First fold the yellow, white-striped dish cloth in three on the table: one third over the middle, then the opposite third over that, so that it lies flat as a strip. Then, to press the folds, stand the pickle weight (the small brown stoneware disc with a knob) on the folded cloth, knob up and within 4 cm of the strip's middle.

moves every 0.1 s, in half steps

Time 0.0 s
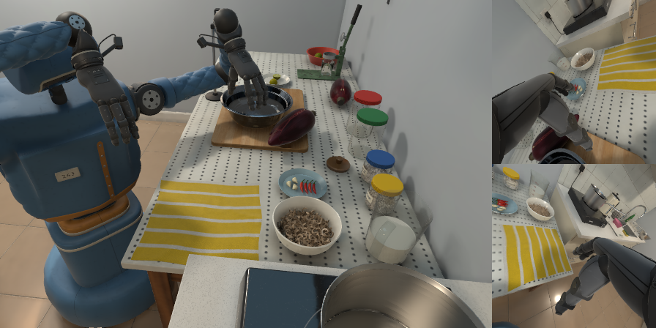C538 R425597407500600500564500423096t517487622i529606624m506607625r482607621e355559369 L497606465500600500436500577096t517513622i529394623m506393625r482393621e479615537

R497498499 L497496499
R496492501 L497492502
R495480503499500498500e508498497 L495478503499500498500e494480506
R493464504e509486499 L493462504e489460512
R492452506e504476502 L493450504e483440518
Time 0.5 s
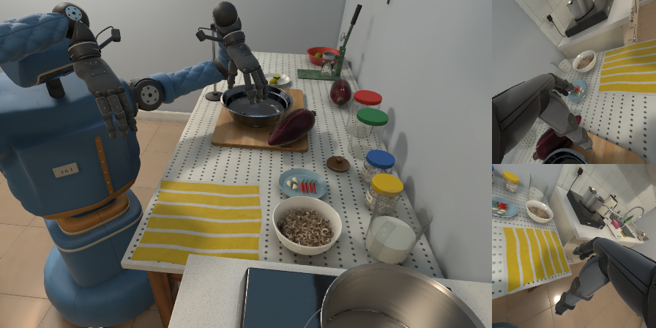C538 R425593407501600500564499423096t517487622i529606624m506607625r482607621e356558369 L497602466500600499436501577096t517513622i529394623m506393625r482393621e478610538

R495444503e502472506 L495446503e480428521
R497448499e500472507 L497448499e480428521
R499458498e499472506 L497456499e481438518
R497460499e497472507 L497460499e482440517
R497460499e497472507 L497458499e482440517
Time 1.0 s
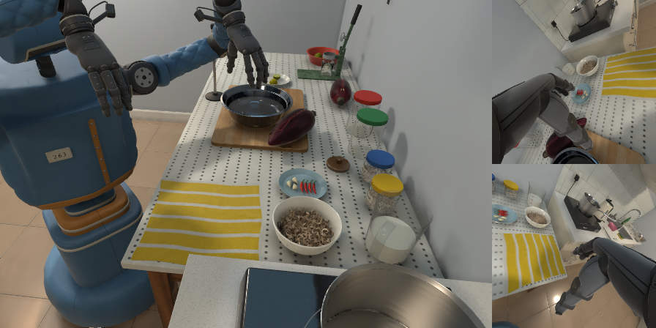C538 R424578407500600500564499423096t517487622i529606623m506607625r482607621e355549371 L496588466500600500436500577096t517513622i529394623m506393625r482393621e472591544

R497460499e497472507 L497460499e483440514
R499464498e499472506 L497462499e483442514
R499464498e498472504 L499464498e483438514
R499470498500500500500e499474503 L501470497e485442513
R499482496e502484499 L499480498500500500500e489458509
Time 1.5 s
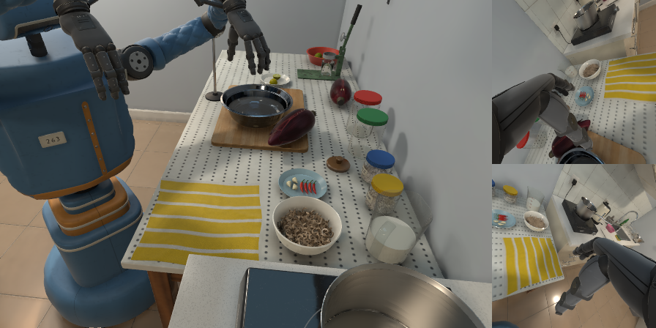C538 R425570407500600500564500423096t517487622i529606623m506607625r482607621e354540373 L497579466500600500436500577096t517513622i529394623m506393625r482393621e467574548

Re503498498 L499494498
R499498498
hold
hold
hold
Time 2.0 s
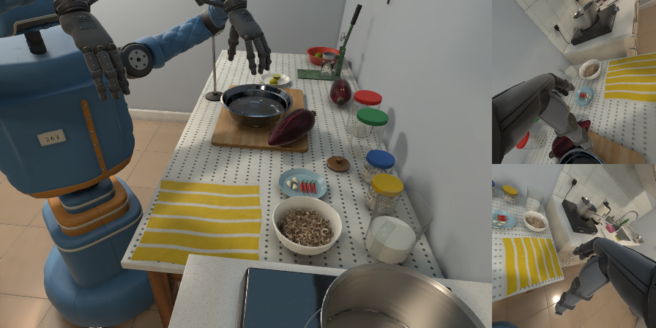C538 R425570406500600500564500423096t517487622i529606623m506607625r482607621e354540372 L497579465500600500436500577096t517513622i529394623m506393625r482393621e467573548

hold
R497498499 L498500501500498500500
L501504502499496503500
L505510504499492506500e500500500
L508516504498490508500e501506502
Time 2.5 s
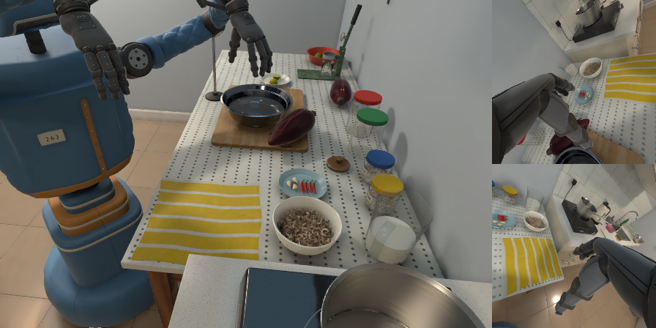C538 R425570406500600500564500423096t517487622i529606623m506607625r482607621e354540372 L498581466497600499433498574096t517513622i529394623m506393625r482393621e467573548

L509522506498488508500e504514499
L512530504498484508500e508522497
L514534503498482511500e508524497
L513540501497480514500e508526497
L511544498498478516500e512528492
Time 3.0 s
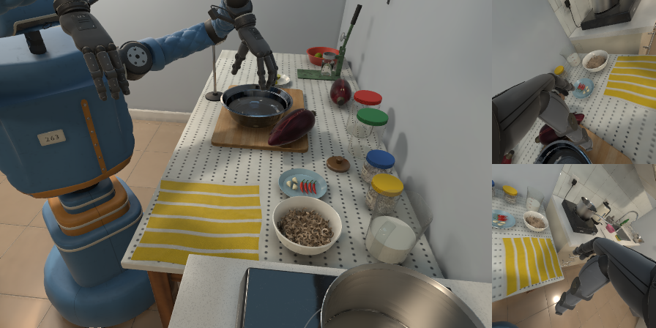C538 R425570406500600500564500423096t517487622i529606623m506607625r482607621e354540372 L502590466487599496423492563096t517513622i529394623m506393625r482393621e469580548

L511548495500478514500e514528488
L511554491500478514500e515532487
L508556483500478514500e518538481
L504558478503478515500e524542474
L501558473504478514500e525540469
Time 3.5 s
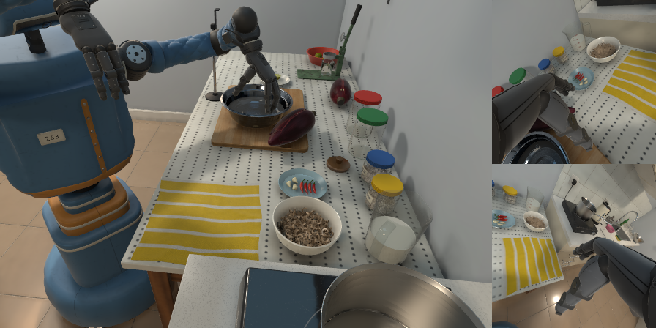C538 R425570406500600500564500423096t517487622i529606623m506607625r482607621e354540372 L505608461472596492413478543096t517513622i529394623m506393625r482393621e473589544

L498556468505478511500e524536464
L496554462506480508500e523534463
L493550457507480507500e524528457
L490546456508480504500e524522453
L489542455507482500500e523516448
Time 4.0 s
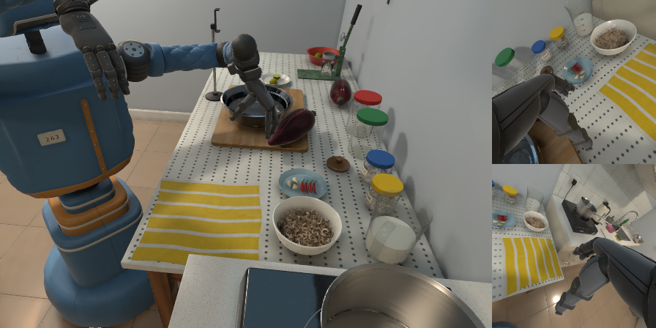C538 R425570406500600500564500423096t517487622i529606623m506607625r482607621e354540372 L504621451466594492408469525096t517513622i529394623m506393625r482393621e480596533

L486538454509484499500e521510449
L486532454509484496500e520506451
L487526456507486493500e517500450
L488522460508486490500e515496451
L490518463508486487500e514492449
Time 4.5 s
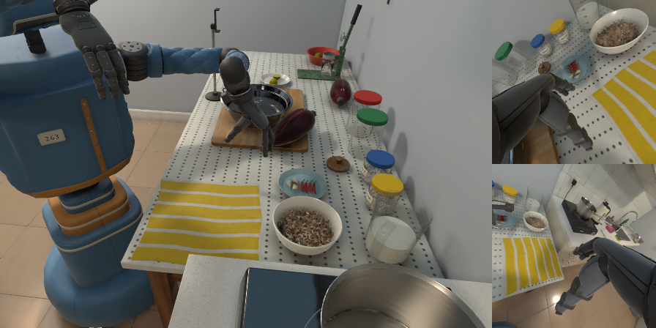C538 R425570407500600500564500423096t517487622i529606623m506607625r482607621e354540372 L501632437473596495404473507096t517513622i529394623m506393625r482393621e485597520

L492514467507488486500e512490453
L493508471504490485500e509486460
L495504475504490485500e508484461
L495502479504492485500e506484462
L498500482504492485500e505484468
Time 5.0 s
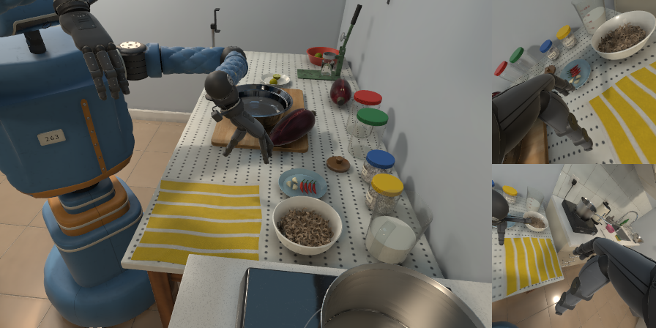C538 R425570406500600500564500423096t517487622i529606623m506607625r482607621e354540372 L501635430487599499401487497096t517513622i529394623m506393625r482393621e487593509

L499498484503492486500e504486473
L498496487501494487500e503488479
L499496491501496490500e502490484
L498496494502498492500e502492484
L499496498501498494500
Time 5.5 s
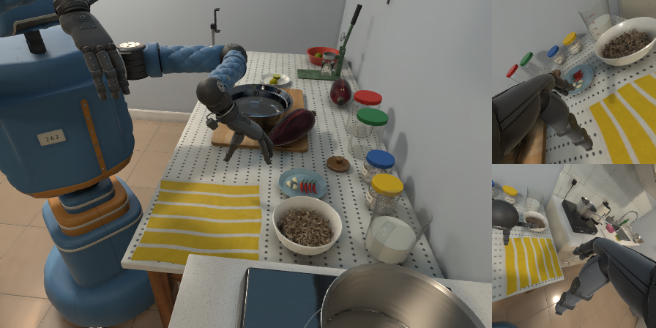C538 R425570406500600500564500423096t517487622i529606623m506607625r482607621e354540372 L502635427497600500400497492096t517513622i529394623m506393625r482393621e488589504

L499496498
hold
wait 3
L496496501
L494494502
hold
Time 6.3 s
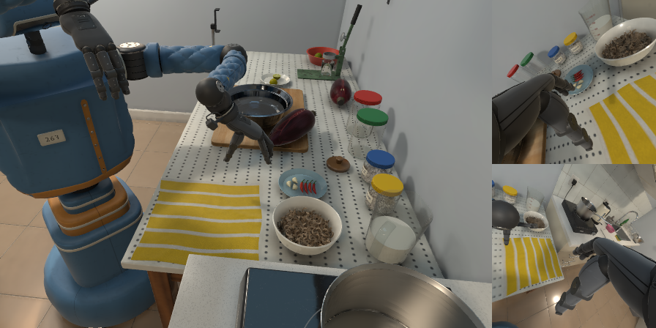C538 R425570406500600500564500423096t517487622i529606623m506607625r482607621e354540372 L502634427498600500400498492096t517513622i529394623m506393625r482393621e488589503

hold
hold
R501512504500496500500t500504501i500496501m500496500r500496500e499500498 L497498499t500496501i500504501m500504500r500505500
R505528511500490500500t500509502i499491501m500490500r501490500e494496499 L497500499t500491502i499509501m500510500r501510500
R509548518500484500500t500510501i499489501m500488500r501488500e493494500 L497502499t500490501i499511501m500512500r501512500
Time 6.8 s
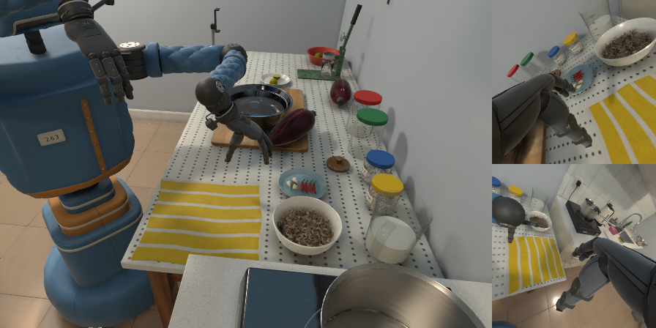C538 R427574408500600500568500427090t517493623i528599625m506600625r483600621e353539373 L502635427498600500400498492090t517507623i528401625m506400625r483400621e488589503

R513564523502480499500t500512501i499488500m500488500r501489500e503504498 L497504502t500488501i499512500m500512500r501512500
R518576527502476499500t500512500i499488500m500488500r501488500 L497504502t500488500i499512500m500512500r501512500
R519584528500474500500t500511500i499488500m500488500r501488500 L497506499t500489500i499512500m500512500r501512500
R520588530500474500500t500511500i499488500m500488500r501488500 L497508499t500489500i499512500m500512500r501512500
R520586530502472499500t500511500i499488500m500488500r501488500 L498506501t500489500i499512500m500512500r501512500
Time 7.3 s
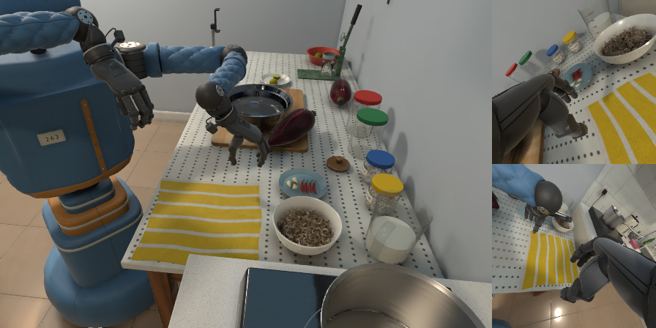C538 R433598416500600500584500445054t517510624i527580625m506582625r484581621e358546371 L502637427498600500400498492054t517490624i527420625m506418625r484419621e488590503

R520586530502472499500t500510500i499488500m500488500r501488500 L498506501t500490500i499512500m500512500r501512500
R520586530500474500500t500509500i500495500m500490500r501493500 L497506499t500491500i500505500m500510500r500505500
R520586530500474500500t500509500i500495500m500495500r500495500e535562491 L497506499t500491500i500505500m500505500r500505500
R520586530501472497500t500501500m500499500r500497500e533566492 L497506499t500499500m500501500r500503500e501504497
R520586530501472497500t501510498i499490498m500496499e533578492 L497506499t501490498i499510498m500504499
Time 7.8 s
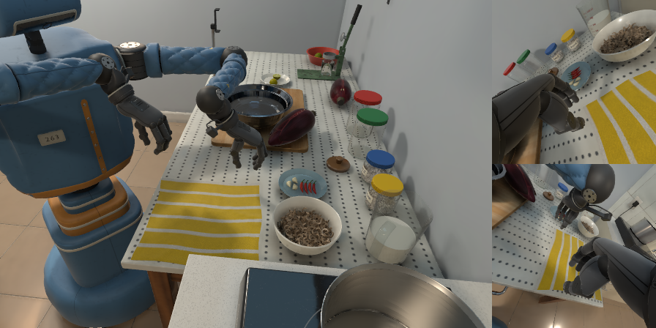C538 R439623424500600500595500470033t517521624i526570625m506571625r485571621e368561369 L502640427498600500400498492033t517479624i526430625m506429625r485429621e488591504

R518582531500474500500t500502500i500499500m500499500e535602491 L496504501t500498500i500501500m500501500
R517576525500478500500t500509498i500496499m500497499e528610491 L497504502t500491498i500504499m500503499
R513562520501480497500t499498501i500504501m500501501e517586496 L498502501t499502501i500496501m500499501
R508542516501486497500m500501500e509556499 Lm500499500
R504526509500492500500e506538501 L496498501
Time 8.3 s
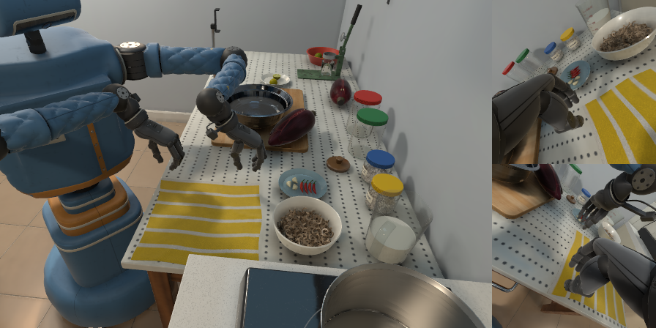C538 R444640430500600500599500488028t517525624i526569625m506570625r485570621e374584368 L502641427498600500400498492028t517475624i526431625m506430625r485430621e488592504

R501510504500496500500
R498500501 L497498499
hold
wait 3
R496496501
R496494501
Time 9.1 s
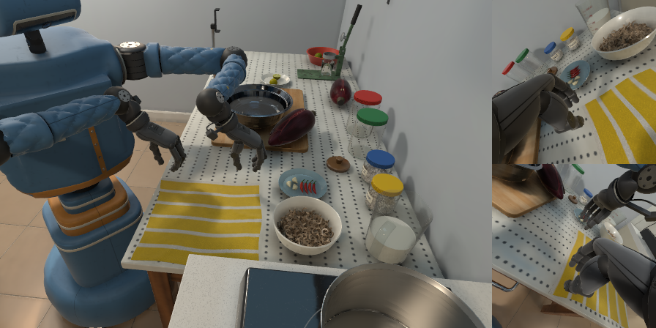C538 R444641430500600500599500489029t517524624i526569625m506570624r485570621e375586368 L502641427498600500400498492029t517476624i526431625m506430624r485430621e488592503

hold
hold
hold
R497516499e501530497 L500514500
R500534500e501558497 L500534500
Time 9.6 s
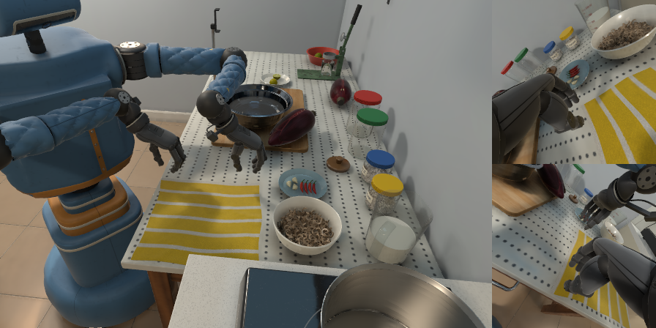C538 R444644430500600500599500489029t517524624i526569625m506570624r485570621e375588368 L502644427498600500400498492029t517476624i526431625m506430624r485430621e488592503

R502544499e499568498 L502546499
R500544500e497562502 L502544499
R497540499e496548501 L500536500
R497532499e494542502 L498530501
R498526501e494542502 L498526501
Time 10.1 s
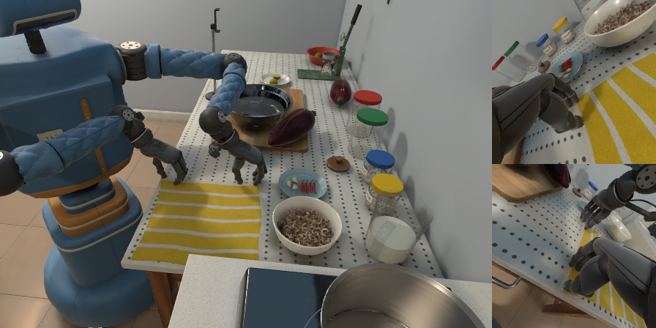C538 R444655430500600500599500489029t517524624i526569625m506570624r485570621e374603368 L503656427498600500400498492029t517476624i526431625m506430624r485430621e488596503

R498520501e495534503 L498520501
R497512499 L498512501
hold
R497506499t501500500
Lt500500499
Rt501504500i500497500m500498500r500497500 L494508502t500495500i500501501m500502501r500503500
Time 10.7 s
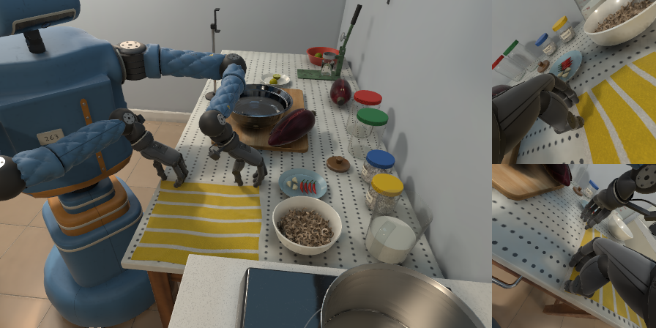C538 R444656430500600500599500489029t516524624i526570625m506570624r485570621e373607369 L503657427499600499400499491029t516476624i525432624m506431624r485430621e487597503

R500502500t501506500i499495500m500496500r500495500 L494506502t500494500i500504501m500504501r500505500
R502498499i499494500m500496500r500495500 L491502501i500504500m500504500r500505500
R502498499t500505500i499494500m500496500r500494500 L488502501t500495500i499506500m500505500r500505500
R503498501t500505500i499494500m500496500r500494500 L487502502t500495500i499507500m500505500r500505500
R504498499t500505500i499494500m500496500r500494500 L487502502t500495500m500505500r500505500
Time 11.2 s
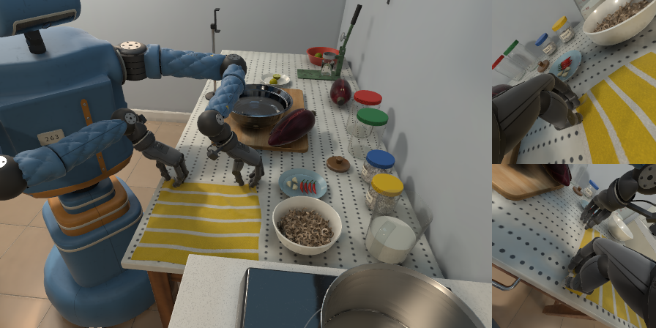C538 R446656430500600500599500489015t517531624i525562625m506564624r486561621e374607369 L502656426498600499400498491013t516468624i525439625m506438625r486438621e487597502

R504498499t500505500i499494500m500495501r501494500 L487502502t500495500i499506500m500505500r500505500
R504498499t500505500i499494500r501494500 L488502501t500495500i499507500m500505500r500505500
R504498499t500505500i499494500m500495500r501494500 L488502501t500495500i499507500m500505500r500505500
R503498501t500505500i499493500m500494500r501494500 L488504501t500494500i499507500m500505500r500505500
R502498499t500506500i499493499m500494500r501494500 L491504501t501493500m500506500r500506500
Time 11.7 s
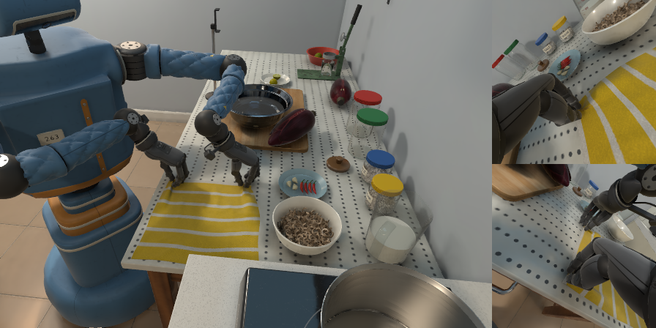C538 R447656430500600500599500489001t517537624i524553626m506557625r487552622e374607370 L500656426498600499400498491001t516463625i524447626m506444625r487445621e488598502

Rt500506499i499494498m500494499r501494499 Lt501492499i500502498m500506499r501506500
Rt500508499m500493499 Lt501494499i500503499m500502499r501506500
Rt500503499i500497499m500493499 Lt502483494i499510496m500505497
Ri500498500 L494502502503500501500t503472489i499517493m500508496
R498494497504500499500t502516495i499491497m500496497 L494498499504500499500t505464483i498521490m500511495
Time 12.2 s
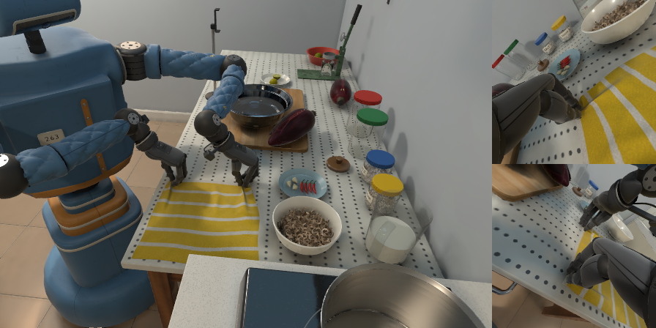C538 R447656430500600501599500489000t516537625i524552625m506551626r487547621e375607370 L500656426498600500400498491000t516462625i524449625m506447625r487452621e488598502

R497486495509500499500t504527490i499485494m500494496 L495490496509500499500
R497478492514500500500t505536483i498481491m500492494 L497478492514500500500t506467484
R498472489519498499500t505535484m500491495 L498470489517500500500
R497472488519500499500 L497470488518500498500t507475487i499516492
R496474491518500498500 L498472489516502499500
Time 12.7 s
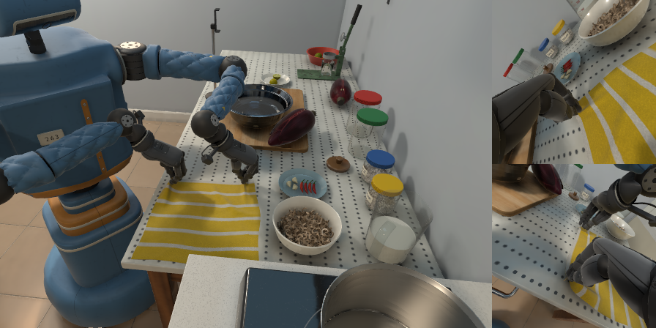C538 R447650427500599516599501489000t514542624i523546623m506553625r487547621e370607364 L499651424499599515400500492000t513453622i523453624m506447625r487452621e488595494

R496480493513500498500 L497478492512502499500
R497486495509500499500 L497484495509500499500
R499492498
Lt504495498i500501499m500504498r500496500
hold
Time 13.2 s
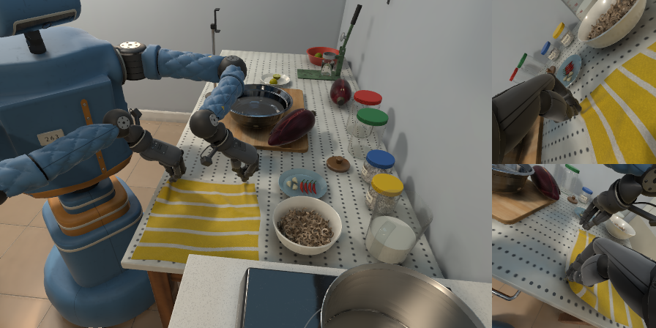C538 R447648427501598521599501489000t514542624i523546623m506553625r487547621e368608362 L499649423499598520400500492000t514454622i524451624m506447625r487451621e487594489

Lt504495499m500503499
Lt503494498
Lt502499499i500500499m500501500
Lt502503500i500498501m500500499
Lt501502500
Lt501500499i500499500
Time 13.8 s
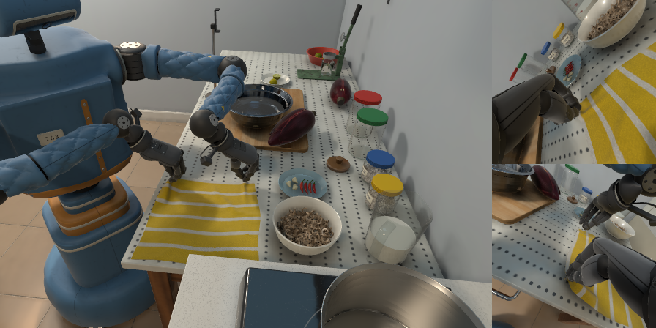C538 R447648427501598521599501489000t514542624i523546623m506553625r487547621e368608362 L499649423499598520400500492000t514456622i524449625m506447625r487448621e487594489

Lt501500499
L497500507493500500500t500506500i500495500m500495501r500495500
L498502511490500499500t500516501i501487502m500491501r499486501
L498500508493500500500t500520501i502481501m500487501r499484500
Lt501516501m500487500
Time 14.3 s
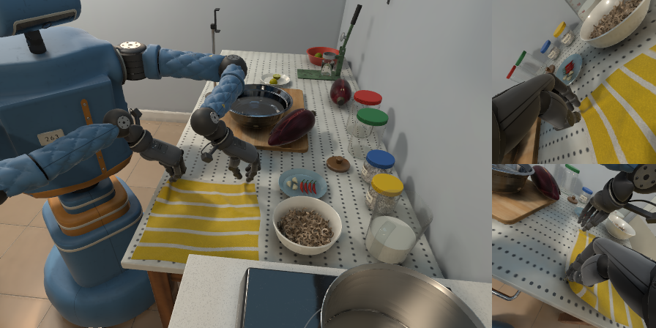C538 R447648427501598521599501489000t514542624i523546623m506553625r487547621e368608362 L500649425499599515400500492015t515469623i525437626m506438625r486437622e488595493

Li501492499r499493499
L497498502498500501500t501503500i500498499
L497502509488498501500t501500500
L498506518481498501500
L500508517481500501500m500501499
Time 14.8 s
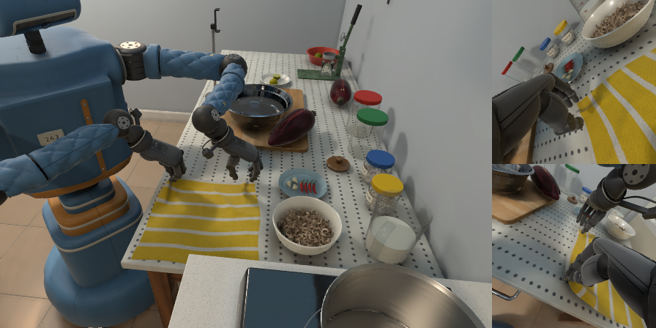C538 R447648427501598521599501489000t514542624i523546623m506553625r487547621e368608362 L499651426498600507400498491031t516477623i526429625m506429625r485430621e488596499

L498510511486500500500t501499501i500501500
L497516507e500502514
L499518506
L498520504
L497518502
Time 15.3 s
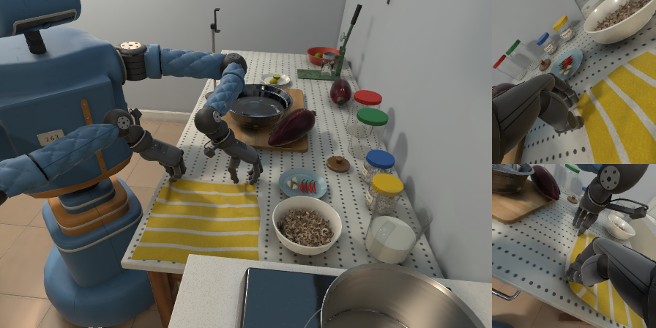C538 R447648427501598521599501489000t514542624i523546623m506553625r487547621e368608362 L500656428498600500400498491029t517476624i526430625m506430624r485430621e487597503

L497508499
L497504499500500500500
R497498499
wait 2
L494504502t500496499i500502500m500503500r500503500
L491504501t500494499i500504500m500504500r500505500
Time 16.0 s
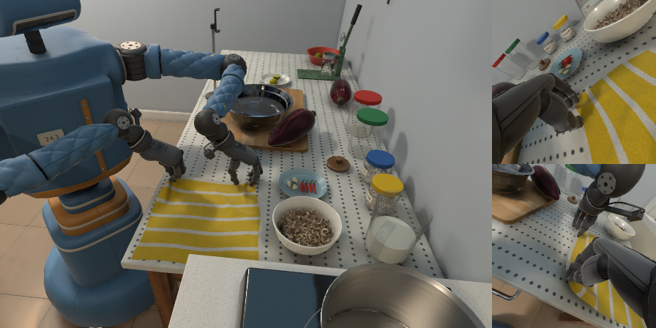C538 R447648427501598521599501489000t514542624i523546623m506553625r487547621e368608362 L500657428499600500400499491026t517475624i525432624m506432624r485431621e487597503

L490504499m500504500
L488502501t500496500i500504500m500504500r500505500
L487502502i500504500m500504500r500505500
L488502501t500498500i500504500m500504500r500505500
L488502501t500497500i500504500m500504500r500505500
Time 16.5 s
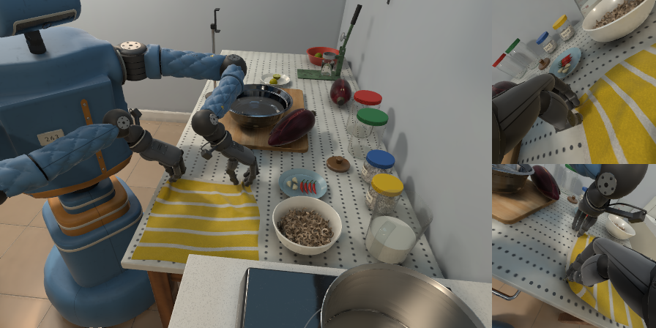C538 R447648427501598521599501489000t514542624i523546623m506553625r487547621e368608362 L498657428499600500400499491015t517469623i525438624m506438624r486439621e487598502

L488502501t500497500i500504500m500504500r500505500
L489502502t500497500i500504500m500504500r500505500
Lt500497500i500504500m500504500r500505500
L494502502t500497500i500503500m500504500r500505500
Lt500497500i500503500m500504500r500505500
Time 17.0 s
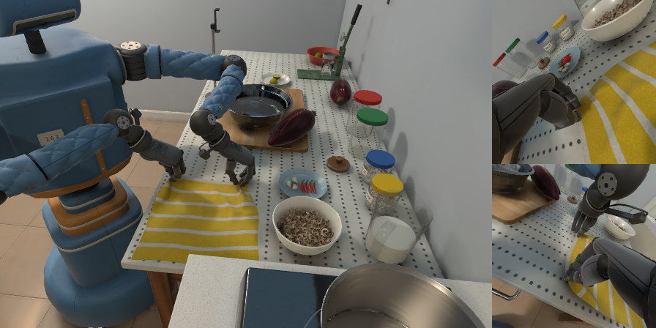C538 R447648427501598521599501489000t514542624i523546623m506553625r487547621e368608362 L497657428498600500400498491005t517465623i524444624m506444624r487446621e487598502

Lt500496500i500503500m500504500r500505500
Lt500496500i500503500m500504500r500505500
L498494497507500500500t500496500i500503500m500504500
L497482492514500500500t500496500i500504500m500504500
L496468486519500499500t500495500m500505500
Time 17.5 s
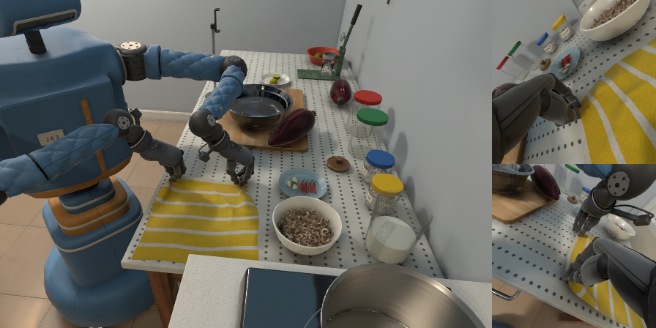C538 R447648427501598521599501489000t514542624i523546623m506553625r487547621e368608362 L497655427498600505400498491000t517463624i524447625m506449625r487452621e488597499

L496460486523502499500t500493500i500505500
L497466488519502499500t501492498m500503499e499476455
L496476491513500498500t502479492i499511496m500507496e498476465
Lt504468486i498518492m500511494
L497494499503500501500t505465484i498520491m500512494
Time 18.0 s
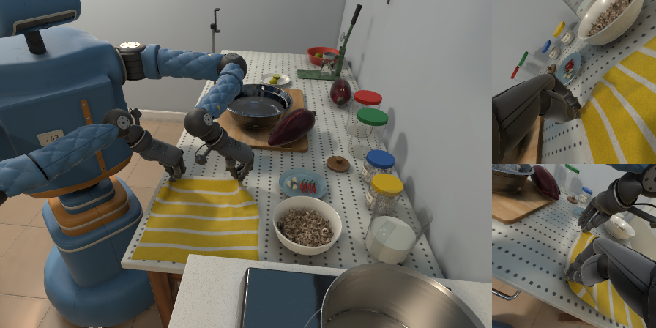C538 R447648427501598521599501489000t514542624i523546623m506553625r487547621e368608362 L496649425499598520400501491000t516461625i524448625m506450626r487452621e487592490

hold
hold
hold
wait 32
R498494497506500501500 L497494495504502499500
R496490491513500501500 L496490491512502499500e496484469
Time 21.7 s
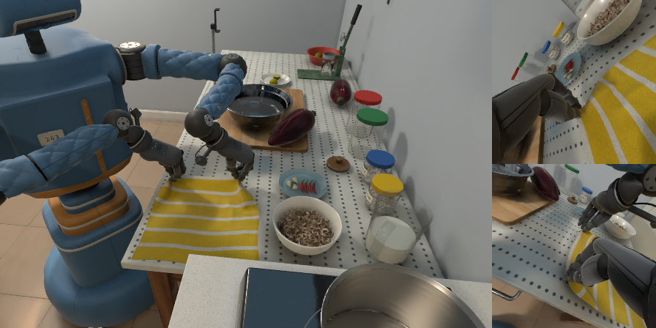C538 R447648426501597524599502489000t514543624i523546623m506553625r487547621e367608362 L496648424499597523400500492000t516461625i524448625m506450626r487452621e487592489

R496486483521500498500 L496484483521504498500e492470452
R495482479528498498500 L497480478527504497500e486466437
R496480476531498499500 L497480473529504497500e481466429
R497482473533498499500 L497480473532506498500e475468423
R498482472535498498500 L495480472534508497500e469470422
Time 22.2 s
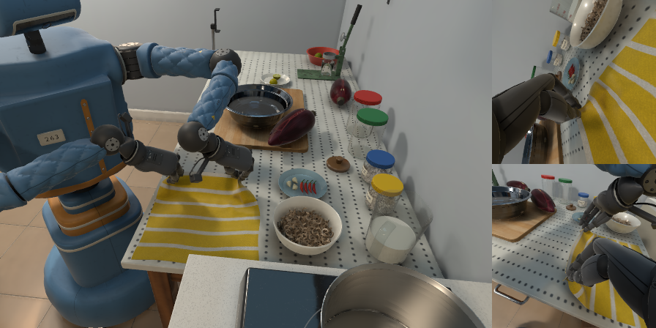C538 R447643421501587550600504492000t514543624i523546623m506553625r487547621e359613356 L496644418502587548400504498000t516460625i524448625m506450626r487452621e483583472

R497484471535498498500 L494482470533508495500e464474421
R494488470536498500500 L494486470532510493500e460482423
R497490471536498500500 L494490470530510494500e456484428
R497494471533498499500 L494494470531510496500e453494426
R498496468533498499500m500488494 L496494469532512493500e452508429
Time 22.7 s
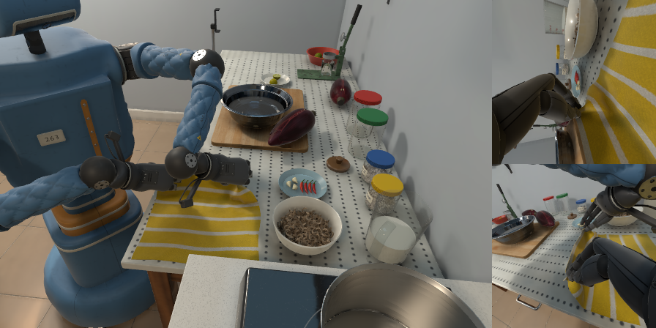C538 R447640413500565576600506495000t514543624i523546623m506554626r487547621e350622353 L496641410511568572401507509000t516460624i524448625m506450626r487452621e472577452

R497498463534498501500 L495498465530512492500e451522434
R496500462534496501500 L494500463529512493500
R495502465531496499500 L494500466526514492500
R497502471526498499500 L494502473523512494500
R498502482519498499500 L496500483517508496500
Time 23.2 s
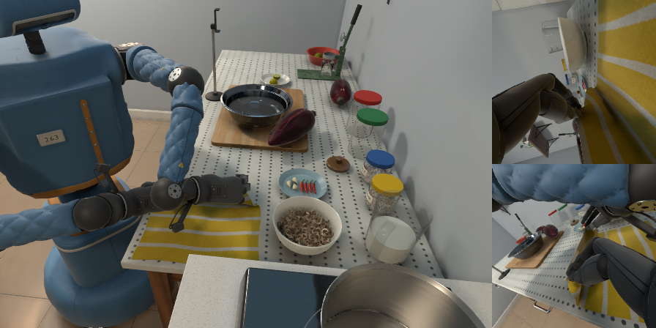C538 R446640403498540591600507500000t514543624i523546623m506554626r487547621e347632357 L495641401523547585403510522000t516460624i524448625m506450626r487452621e460583437

R499500491513498501500 L496500491509504496500
R499498496 L498498497503502498500
hold
hold
hold
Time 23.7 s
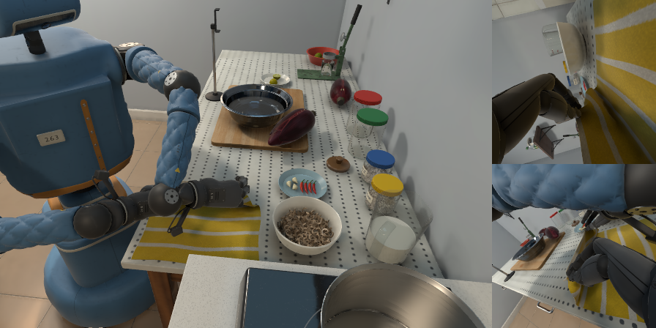C538 R446640402497537593600507501000t514543624i523546623m506554626r487547621e347633358 L495641400525544586403510523000t516460624i524448625m506450626r487452621e458585435

hold
hold
R498498504 L501498504
hold
R499498503
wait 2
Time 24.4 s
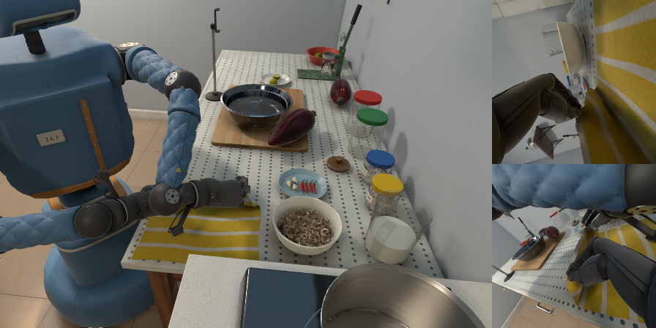C538 R447640403497537593600507501000t514543624i523546623m506554626r487547621e347633358 L495641400525544586403510523000t516460624i524448625m506450626r487452621e458585435

hold
hold
hold
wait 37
R498500487t506526488i499489495m500490495r500502501 L498500489t504471487i499517493m500509495r500498500
R497504471497500499500t504509495i500502499m500500497r499508501 L497502473t502488494i500504497m500497498r499490501
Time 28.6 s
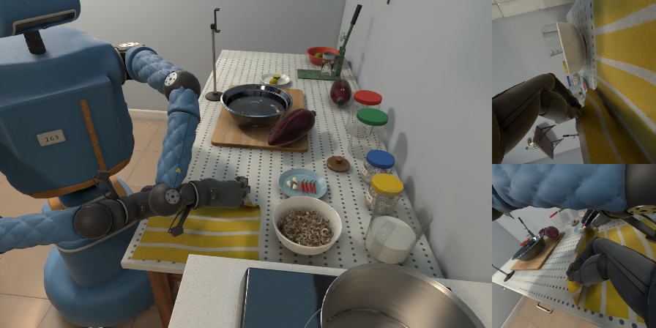C538 R447641401497537593600507501000t514543624i523546624m506554626r487548621e347633358 L495641399525544586403510523000t516460624i524448625m506450626r487452621e457586434

R495504457488500501500t503488500i501515502m500510499r498520502 L495504457488500501500t501509499i501489500m500485499r499484501
R494502448477500501500t502482500i502522501m500516500r499516500 L496502447476502500500t501517499i502483499m500483499r498482501e472536480
R495496443469500501500t503478501m500514500r499509499 L495496443468502500500t501519500i502482499m500484499r499490499e476538482
R497492442467500501500t501487501m500508500r499507499 L498492446467500501500t500512500i501489499m500492500r499492499e473530482
R497486459464500500500t501495500m500502500 L500488464467498505500t500503500i500497500e492508496
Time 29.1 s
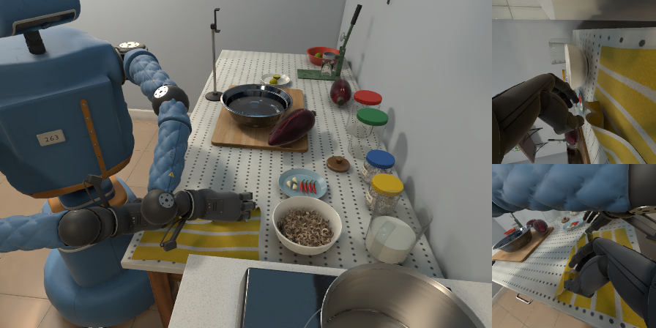C538 R446642386496556583600508499029t517524624i525569625m506570625r486566621e347625353 L495642384525562575403514520030t517477623i526430624m506431624r486433621e450594429

R497480481464498497500 L503482483467496508500r500497500e517484510
R496478491464498497500t500501500 L504478492467496508500
R496482491464498497500 L504480492470496508500
R495482489466498496500 L503482491470494508500
R495484489467498498500 L505484489468494510500
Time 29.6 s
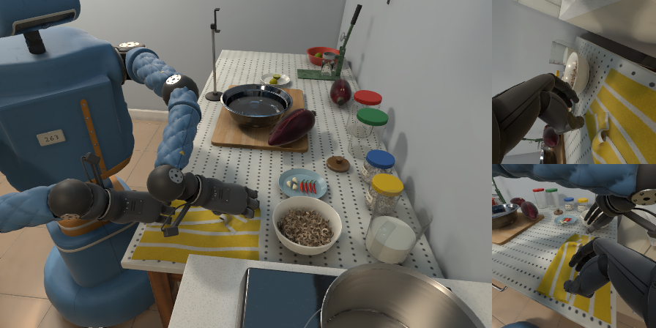C538 R445638381497581559600505499030t517524624i526570625m506570625r485570621e346614348 L496639379516583553401511512029t517476623i526430625m506430624r485430621e457587434

R496484486466498499500 L506486487468494510500
R493486483464498497500 L506486484468494510500
R493490478466498496500 L507490478470494508500
R493494476466498496500 L508494476470496508500
R492500470464498497500 L508502473468496510500
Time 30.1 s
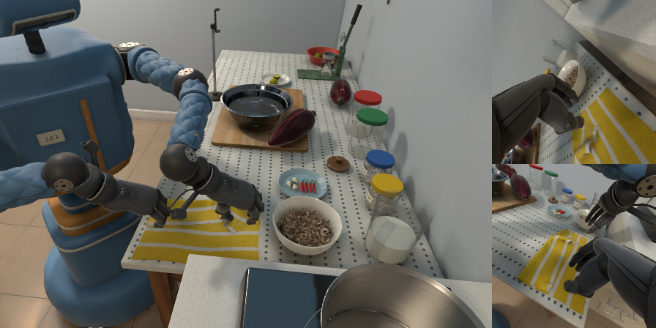C538 R444637374499596530600502499030t517524624i526570625m506570625r485570621e345606345 L498637372506596527400505504029t517476623i526430625m506430624r485430621e463586439

R489504466466498499500 L509506467470494508500
R490512463470498498500 L512512463473494506500
R489518462474498498500 L510516464476496507500
R492514470480500499500 L507514474482498505500
R495508482487500499500 L502508484489498502500
